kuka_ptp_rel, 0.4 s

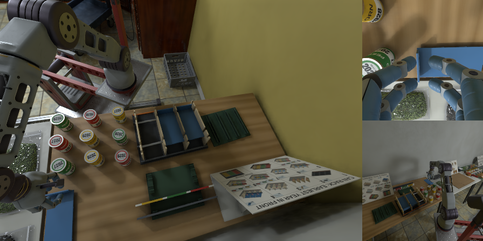R joints 78 33 77 0 70 -22, 454 -616 931, 1 0 -100, 56 -83 0, 16, tips 18 -16 147, 18 16 146, -18 16 146, -18 -16 147. Torso joints 261. Base. Camera 791 -529 1561, -6 47 -88, 93 34 12

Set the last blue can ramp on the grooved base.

PTP_REL {A1 0.11, A2 0.70, A3 -1.09, A4 -0.21, A5 0.82, A6 -0.04}
